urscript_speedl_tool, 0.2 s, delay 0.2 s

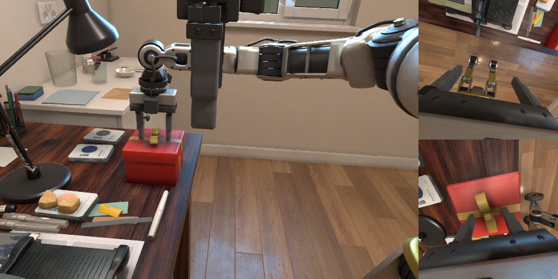R -130 351 728, -1 100 0, 100 1 -2, 60. L 4 94 299, 0 100 0, 8 0 100, 110. Camera 467, 2 44 90, 100 -4 0

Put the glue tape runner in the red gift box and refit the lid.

speedl(in_tool([0.011, 0.011, -0.120, 0.00, 0.00, 0.00]), a=5) # right
rq_move(117) # right
speedl(in_tool([0.000, 0.000, 0.000, 0.00, 0.00, 0.00]), a=5) # left
rq_move(0) # left
